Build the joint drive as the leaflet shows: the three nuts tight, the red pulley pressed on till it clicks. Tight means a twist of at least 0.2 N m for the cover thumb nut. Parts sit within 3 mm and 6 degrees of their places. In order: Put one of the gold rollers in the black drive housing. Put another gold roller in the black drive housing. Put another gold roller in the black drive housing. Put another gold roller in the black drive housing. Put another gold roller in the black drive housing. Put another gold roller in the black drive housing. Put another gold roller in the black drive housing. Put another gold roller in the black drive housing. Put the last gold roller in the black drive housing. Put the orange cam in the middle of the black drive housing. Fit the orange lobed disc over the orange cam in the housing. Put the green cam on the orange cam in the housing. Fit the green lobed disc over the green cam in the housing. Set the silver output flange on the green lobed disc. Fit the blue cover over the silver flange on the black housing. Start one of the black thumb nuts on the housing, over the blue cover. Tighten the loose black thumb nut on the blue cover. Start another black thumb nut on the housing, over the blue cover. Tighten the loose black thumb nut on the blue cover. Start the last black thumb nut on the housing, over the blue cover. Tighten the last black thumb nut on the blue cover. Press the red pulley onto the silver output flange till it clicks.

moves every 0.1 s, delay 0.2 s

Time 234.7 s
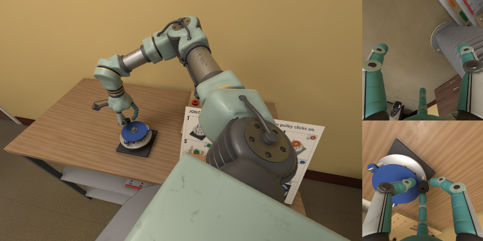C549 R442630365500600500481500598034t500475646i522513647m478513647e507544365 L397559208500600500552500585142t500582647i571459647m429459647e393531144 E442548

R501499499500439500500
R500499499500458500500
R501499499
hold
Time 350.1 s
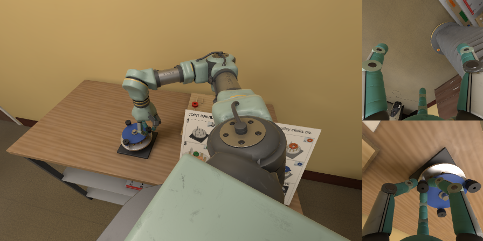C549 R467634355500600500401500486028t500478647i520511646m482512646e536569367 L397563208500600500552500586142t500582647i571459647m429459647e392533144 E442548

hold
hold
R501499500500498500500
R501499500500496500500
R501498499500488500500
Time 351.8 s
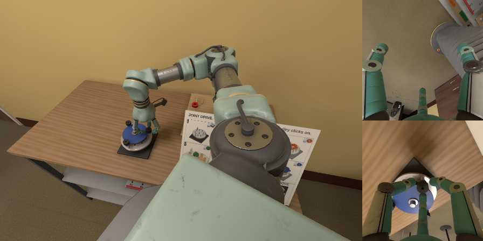C549 R466634355500600500523500403034t500475647i522512647m479513646e535563368 L397564208500600500552500585142t500582647i571459647m429459647e392534144 E442548

R501499499500475500500
R501499499500491500500
hold
hold
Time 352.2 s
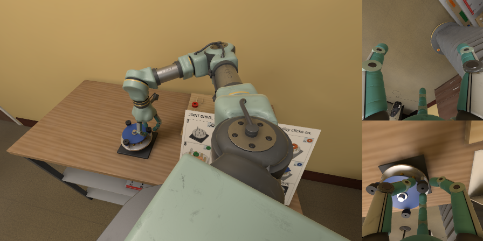C549 R467634355500600500559500419034t500475647i522512647m479513646e534561368 L397563208500600500552500585142t500582647i571459647m429459647e392534144 E442548

R501498500500501500500t500504500i496498500m502498501
R500498500500502500500t500505500i495498500m503498501
R500499499500503500500t500505500i495498500m504497500
R500499499500503500500t500505500i495498500m505497500
R501499499500504500500t500505500i495497500m505497500
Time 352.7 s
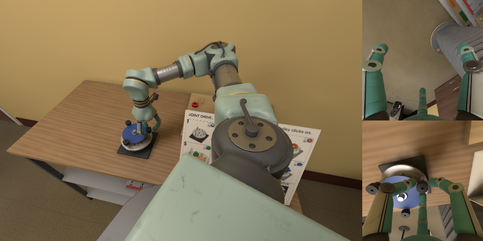C549 R466634355500600500558500419027t500479647i518510647m480512647e534561368 L397563208500600500552500585142t500582647i571459647m429459647e392534144 E442548

R501499499500506500500t500499500i499500500m505497500
R501499499500515500500t500504498i495497497m504497497
R501499499500524500500t500510495i487493493m511493493
R501499499501531500500t500513494i484492492m513492492
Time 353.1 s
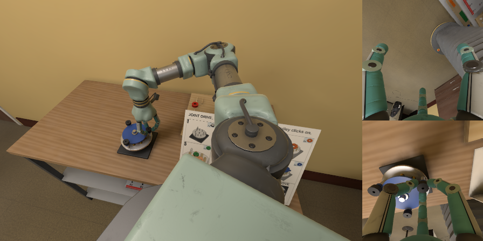C549 R466634355500600500553500415022t500480647i517509647m484509648e534561368 L397563208500600500552500585142t500582647i571459647m429459647e392534144 E442548

R501498499501532500500
R501498499500532501500i484495492m511490493
R501498499500532501500t500512495i482495491m513488492
R501498499500533500500t500514494i479495490m514486491
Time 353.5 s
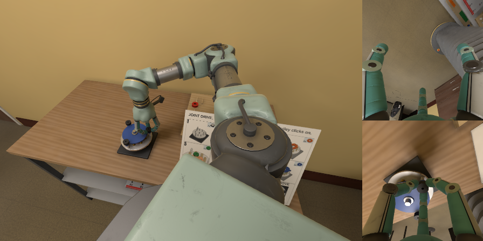C549 R467634355501600500517500402019t500483646i517506646m486511646e535563367 L397563208500600500552500585142t500582647i571459647m429459647e392534144 E442548

R501498499500533500500t500515493i477495488m515484489
R500498499500533500500
R500498499500533500500i477496488
R500498499500533500500m515483489
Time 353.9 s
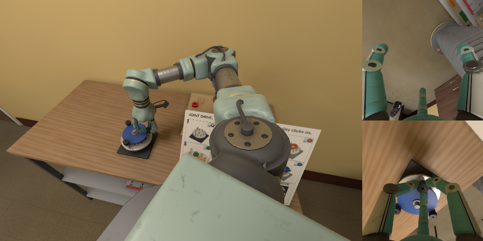C549 R467634355500600500476500403018t500483646i517505646m486511646e535565367 L397563208500600500552500585142t500582647i571459647m429459647e392534144 E442548

R501498499500533500500i476497488m514482489e498501500
R500498499500533500500i475499488
R500498499501533500500m513480489
R500498499501533500500
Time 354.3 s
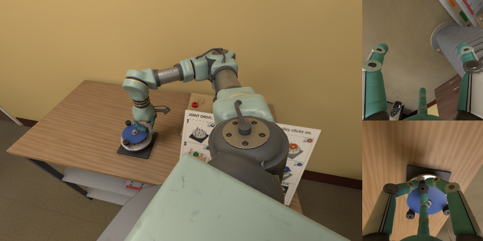C549 R467634355500600500439500421019t500483646i517504646m487512646e535566367 L397563208500600500552500585142t500582647i571459647m429459647e392534144 E442548

R500498499500532501500i474501488m512478489
R500498499500522501500i473502488m511477489
hold
Rt501515493i473504488m510476489
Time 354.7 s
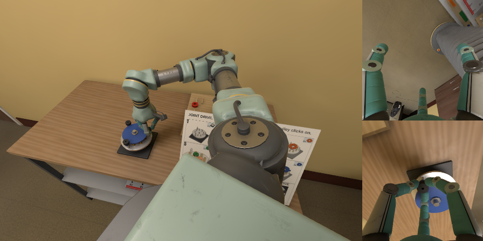C549 R466634355500600500413500451019t500483646i517504646m488513646e535567367 L397563208500600500552500585142t500582647i571459647m429459647e392534144 E442548

R500498499500502500500
hold
hold
Rt501512494i483497492m509483492
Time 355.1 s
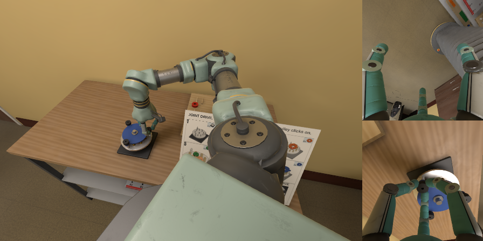C549 R466634355500600500411500455018t500482647i513510646m488512646e535568367 L397563208500600500552500585142t500582647i571459647m429459647e392534144 E442548

Rt500504498i494499498m503495498
Rt500499500i501500500m499500500
Rt500498500i502501500m498501500
Rt500497500i502502500m496501500
Rt500496500i503503500m496501500
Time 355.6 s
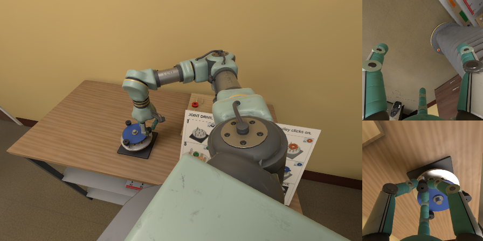C549 R466634355500600500410500455022t500480647i516510647m488514646e535567367 L397563208500600500552500585142t500582647i571459647m429459647e392534144 E442548

Rt500495500i504502500m493500501
Rt500497500i504501500m494499501
Ri503500500
Rm497499500
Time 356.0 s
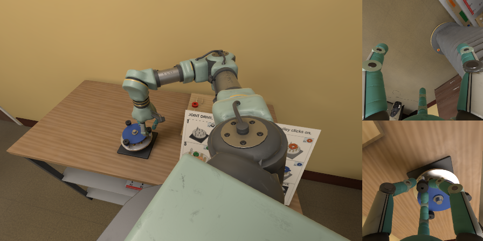C549 R466634355500600500410500456031t500475647i519513647m482514646e535568367 L397563208500600500552500585142t500582647i571459647m429459647e392534144 E442548

R501499500500499500500
R501499500500497500500
R501499499500492500500
R501498499500482500500
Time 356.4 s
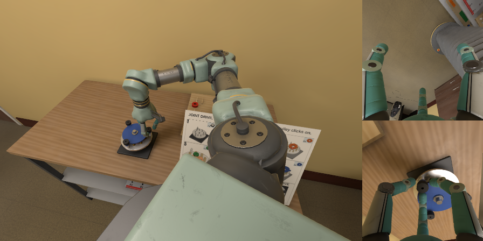C549 R466634355500600500411500455034t500475647i521513647m479513647e535567367 L397563208500600500552500585142t500582647i571459647m429459647e392534144 E442548

R501498499500471500500
R501498499500461500500
R501499499500455500500
R501499499500452500500
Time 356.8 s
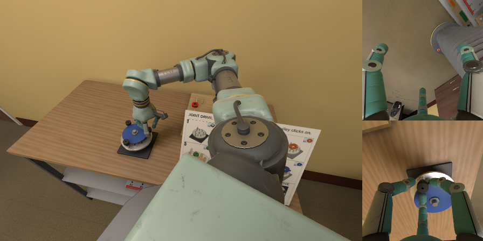C549 R466634355500600500430500429034t500475647i521513647m478513647e535566367 L397563208500600500552500585142t500582647i571459647m429459647e392534144 E442548

R500499500500454500500
R501498499500469500500
hold
hold
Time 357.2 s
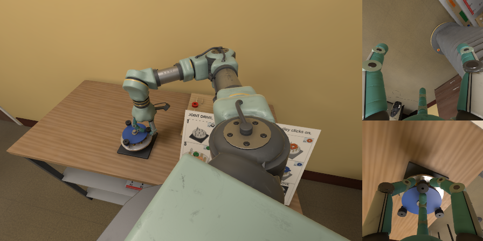C549 R466634355500600500478500402034t500475647i521513647m478513647e535565367 L397563208500600500552500585142t500582647i571459647m429459647e392534144 E442548

hold
Rt500505500i497497500m503498500
R500499500500502500500t500506500i496497500m504497500
Rt500506500i496497500m504497500
R500499499500503500500t500506500i495497500m504497500
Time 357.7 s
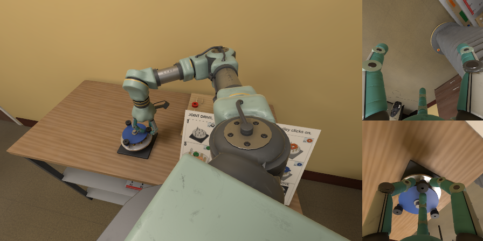C549 R467634355500600500480500402030t500477647i520512647m480512647e535565367 L397563208500600500552500585142t500582647i571459647m429459647e392534144 E442548

R501499499500504500500t500506500i495497500m504497500
R501499499500506501500t500501500i499500500m505497500
R501499499500515500500t500507497i492496496m507496497
R501499499500524500500t500513493i485491491m514492492
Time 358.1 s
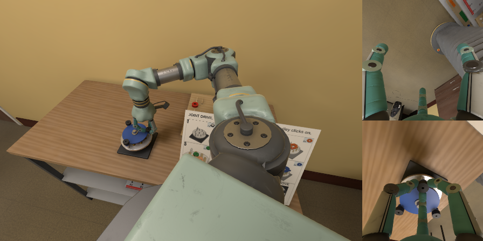C549 R466634355500600500476500403022t500482648i517510648m483510647e535565367 L397563208500600500552500585142t500582647i571459647m429459647e392534144 E442548

R501499499500531500500t500515492i481490489m516490489e497501500
R501499498500532500500t500513493i483493491m512491492
R502498498500533500500t500514493i480493490m512488492
R501498498500533500500t500516492i477494488m512486491
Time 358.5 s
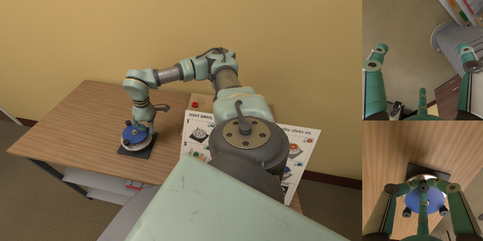C549 R466634355500600500448500414019t500483647i518507647m487511646e535565367 L397563208500600500552500585142t500582647i571459647m429459647e392534144 E442548

R501498498500533500500t500516492i477496489m513483490
R500498499500531500500i477498489m513481489
R500498499500521500500i477500489m512480489
Ri476503490m510478489
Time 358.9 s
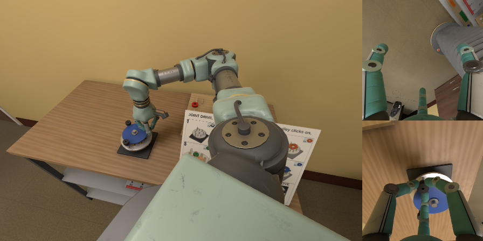C549 R467634355500600500418500443018t500484646i517502646m489514646e536567367 L397563208500600500552500585142t500582647i571459647m429459647e392534144 E442548

R500498499500503501500m509476489
Ri475505489m508474489
Rt501516492i475506490
Rt501512494i481502492m509481491
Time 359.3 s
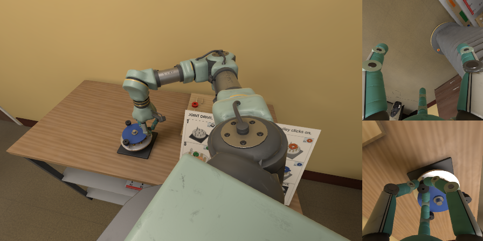C549 R467634355500600500411500454018t500484646i517501645m490515645e536567367 L397563208500600500552500585142t500582647i571459647m429459647e392534144 E442548

Rt500504498i494500498m503494498
Rt500499500i501500500m499500500
Rt500498500i501502500m498501500
R500498498t500497500i502503500m496501500
Rt500497500i502504500m496501500
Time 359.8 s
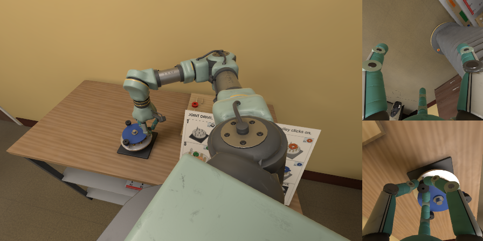C549 R466634355500600500411500454022t500482647i520500646m490516645e536567367 L397563208500600500552500585142t500582647i571459647m429459647e392534144 E442548

Rt500487500i510510501m487503501
Rt500487500i509513501m486502501
Ri506511501m489500501
Rm494499500
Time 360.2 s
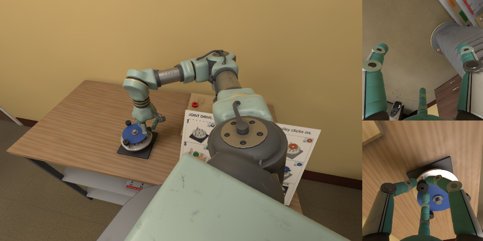C549 R466634355499600500411499454037t500473647i525507646m481518646e536567367 L397563208500600500552500585142t500582647i571459647m429459647e392534144 E442548

R501497500m497499500
R502491500i500501500
R503485502501499500500t500501500
R511485510501490500500
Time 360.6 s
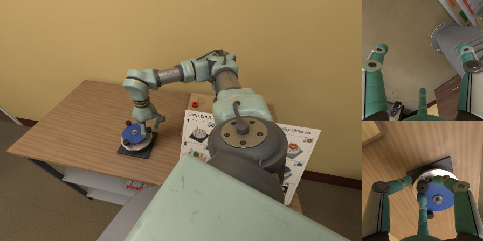C549 R466634355500600500411500454050t500467647i529516647m472517646e536567367 L397563208500600500552500585142t500582647i571459647m429459647e392534144 E442548

R522489521500481500500
R533495533500475500500
R540497540500473500500
R545498545500473500500
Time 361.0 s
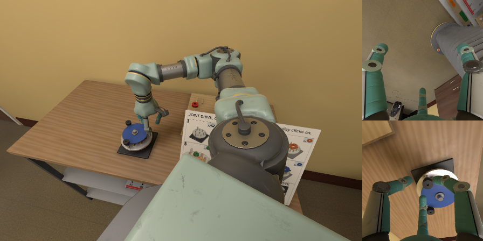C549 R471629360500600500419500441049t500467647i529516647m472517646e544563367 L397563208500600500552500585142t500582647i571459647m429459647e392534144 E442548

R546498547500472500500
R547499548501472500500
R547499548501472500500
R547499548501472500500
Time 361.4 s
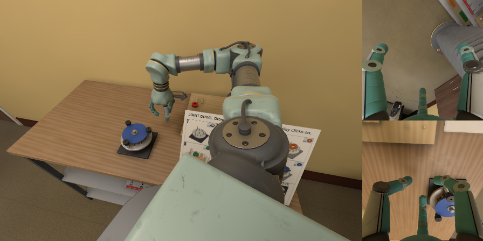C549 R487629377499600500444499417049t500468647i529516647m472517646e557559363 L397563208500600500552500585142t500582647i571459647m429459647e392534144 E442548

R547499548500472500500
R547499548501472499500
R547501547501473500500
R543509543501472500500
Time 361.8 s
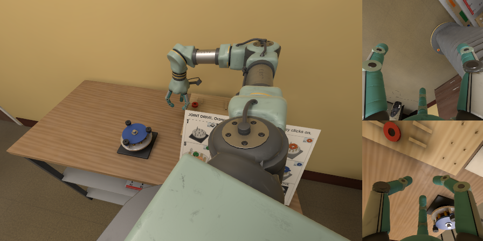C549 R504629396499600499476499403049t500468647i529516647m472517646e565557361 L397563208500600500552500585142t500582647i571459647m429459647e392534144 E442548

R537518537501473500500
R525526526501473499500
R516528515501475499500
R507525506501480500500
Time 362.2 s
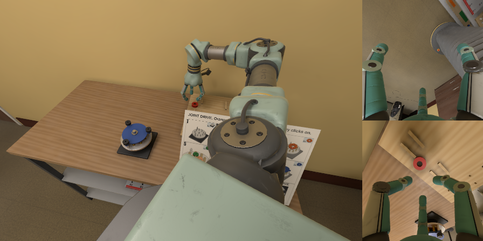C549 R519634412499600500511500401049t500468647i529516647m472517646e564558361 L397563208500600500552500585142t500582647i571459647m429459647e392534144 E442548

R503518501501486500500
R501510499501492500500
hold
hold
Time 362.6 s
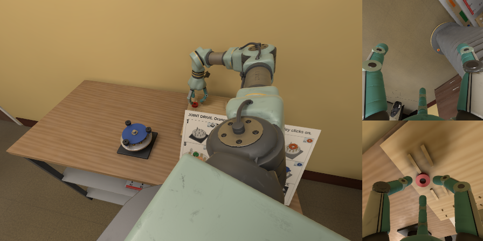C549 R522643415500600500534500406049t500468647i529516647m472517646e562560361 L397563208500600500552500585142t500582647i571459647m429459647e392534144 E442548

hold
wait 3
R499497498
hold
hold
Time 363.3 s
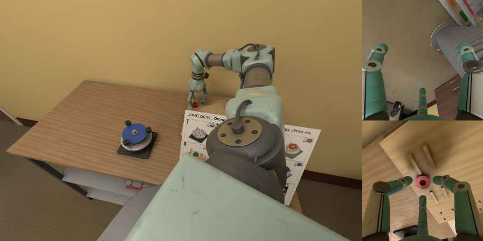C549 R522644415500600500536500407049t500468647i529516647m472517646e562560361 L397563208500600500552500585142t500582647i571459647m429459647e392534144 E442548

hold
R501503498
R501509498
R501512498
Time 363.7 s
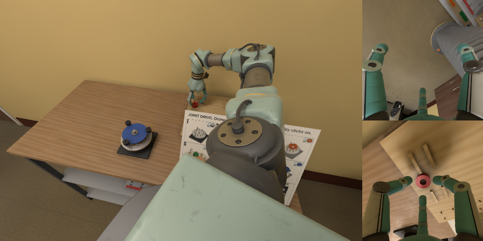C549 R522644415500600500536500407049t500468647i529516647m472517646e562560361 L397563208500600500552500585142t500582647i571459647m429459647e392534144 E442548

R500512498
R501509499
R501506498
hold
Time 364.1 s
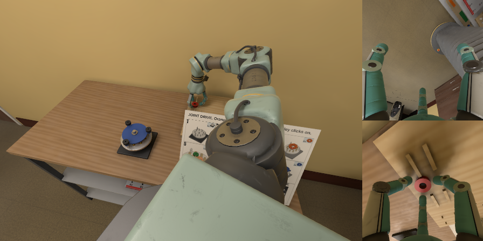C549 R522649414500600500536500407049t500468647i529516647m472517646e560562362 L397563208500600500552500585142t500582647i571459647m429459647e392534144 E442548

R500500498
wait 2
Rt500509500i492496500m507496500
Rt500512500i489494500m510494500
Rt500512500i489494500m510494500
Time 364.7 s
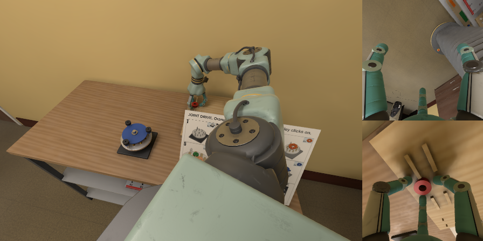C549 R522650414500600500536500407049t500468647i528516647m472517646e560562362 L397563208500600500552500585142t500582647i571459647m429459647e392534144 E442548

Rt500512500i489494500m510494500
Rt500502498i496498498m503498498
Rt500504496i492495495m507495495
Rt500508495i488493493m511493493
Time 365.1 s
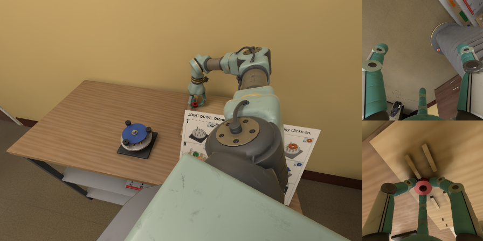C549 R522650415500600500536500407030t500479648i521512648m479513648e560562362 L397563208500600500552500585142t500582647i571459647m429459647e392534144 E442548

Ri490494494m510494495
R501494499i491495496m509495496
R501488498
R500479498i491494496
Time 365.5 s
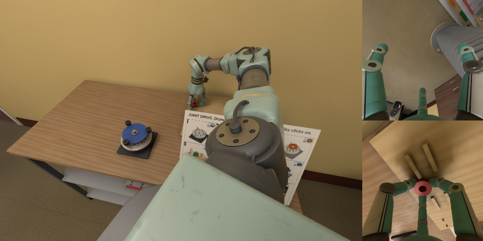C549 R522650414500600500536500407029t500478646i519511646m480511646e560562362 L397563208500600500552500585142t500582647i571459647m429459647e392534144 E442548

R498469497
R493461492
R484456484
R472461474
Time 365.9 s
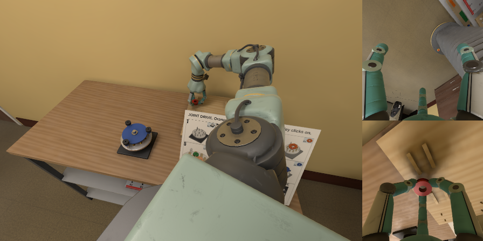C549 R521642414500600500536500407029t500478646i520511646m480512646e563559361 L397563208500600500552500585142t500582647i571459647m429459647e392534144 E442548

R459471464
R450484457
R446493454e482502508
R446497453e476503510
